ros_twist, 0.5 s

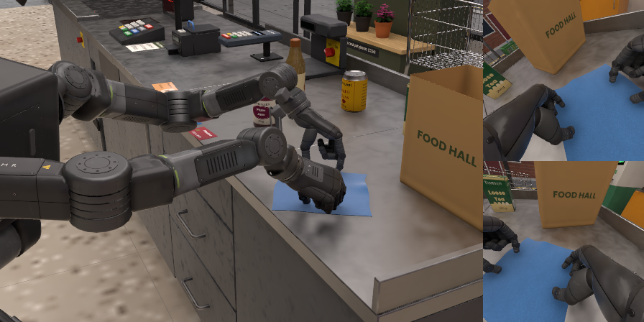R 607 284 15, -9 50 -86, 98 19 1, 28, tips 15 18 125, 15 76 126, 6 44 74, -10 40 66, -22 39 60. L 578 425 16, 7 -25 -97, -98 -20 -2, 28, tips 15 -17 124, 15 -77 125, 6 -44 74, -10 -40 66, -22 -39 60. Camera 828 -712 568, -33 85 -42, 93 36 -2

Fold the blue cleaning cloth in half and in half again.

right_twist: {linear: {x: -0.002, y: -0.001, z: -0.008}, angular: {x: 0.00, y: 0.00, z: 0.00}}
right_gripper: {position: 0.031}
right_thumb: {thumb_x: 0.000, thumb_y: 0.000, thumb_z: -0.001}
right_index: {index_x: -0.001, index_y: -0.002, index_z: 0.001}
right_middle: {middle_x: 0.000, middle_y: 0.000, middle_z: 0.000}
right_ring: {ring_x: 0.000, ring_y: 0.000, ring_z: 0.000}
right_little: {little_x: 0.000, little_y: 0.000, little_z: 0.000}
left_twist: {linear: {x: 0.000, y: 0.000, z: -0.007}, angular: {x: 0.00, y: 0.00, z: 0.00}}
left_gripper: {position: 0.031}
left_thumb: {thumb_x: 0.001, thumb_y: -0.001, thumb_z: 0.000}
left_index: {index_x: 0.000, index_y: 0.001, index_z: 0.000}
left_middle: {middle_x: 0.000, middle_y: 0.000, middle_z: 0.000}
left_ring: {ring_x: 0.000, ring_y: 0.000, ring_z: 0.000}
left_little: {little_x: 0.000, little_y: 0.000, little_z: 0.000}
